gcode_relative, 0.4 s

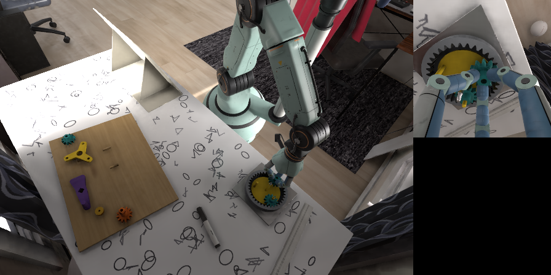R 224 320 63, 1 0 -100, -26 97 0, 13, tips 0 -12 146, 13 8 146, -13 8 146. Base. Camera 686 252 753, -54 -26 -80, -54 84 9

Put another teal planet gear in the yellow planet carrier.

G91 G1 X0.2 Y0.5 Z-9.0 A0.0 B0.0 C0.0 S0.0
